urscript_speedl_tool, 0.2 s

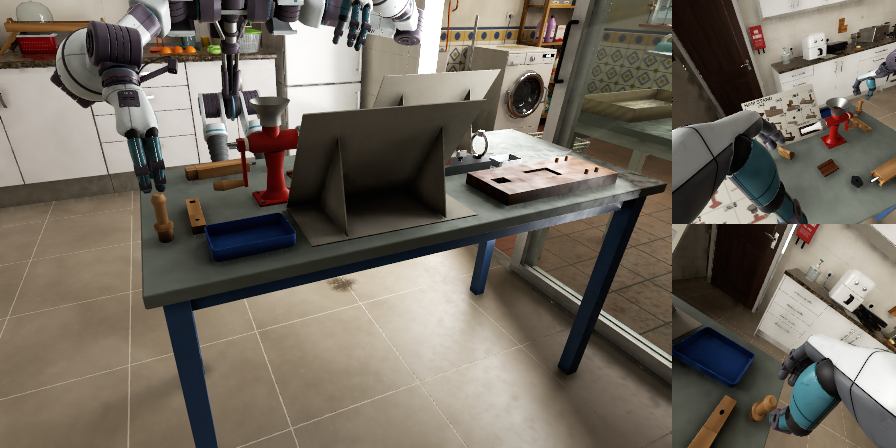R -353 304 755, 0 100 0, 39 0 -92, 50, tips 21 23 154, 34 93 155, 9 93 155. L 29 100 1322, -31 94 -13, -38 0 92, 113, tips 22 9 153, 34 -124 155, 9 -124 155. Base. Camera 1230, 1 47 88, 100 -1 0

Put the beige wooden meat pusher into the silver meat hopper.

speedl(in_tool([0.000, -0.001, 0.012, 0.00, 0.00, 0.00]), a=5) # right
rq_move(149) # right
set_thumb([0.000, 0.000, 0.000]) # right
set_index([0.000, 0.000, 0.000]) # right
set_middle([0.000, 0.000, 0.000]) # right
speedl(in_tool([0.000, 0.000, 0.000, 0.00, 0.00, 0.00]), a=5) # left
rq_move(14) # left
set_thumb([0.000, 0.000, 0.000]) # left
set_index([0.000, 0.000, 0.000]) # left
set_middle([0.000, 0.000, 0.000]) # left
set_base([0.000, 0.000, 0.00])
